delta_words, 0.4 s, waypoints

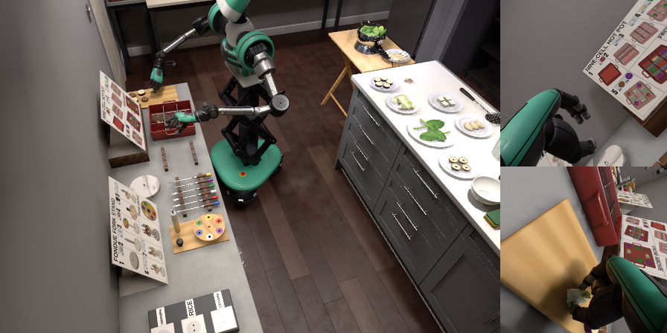R -613 1403 1945, -48 87 -14, 27 0 -96, 15, tips 15 24 124, 15 64 126, 7 44 74, -10 41 66, -21 39 59. L -379 1202 1337, -60 74 -29, 78 63 -1, 31, tips 15 -24 124, 23 -70 125, 6 -70 125, -10 -40 66, -22 -38 59. Base. Camera 1435, 0 74 67, 100 0 0

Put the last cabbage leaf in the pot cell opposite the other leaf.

R close 13t499508500i501489500m500500500r500500500l500500500 L right 0 open 1t500500500i500500500m500501500r500500500l500500500 B500500500
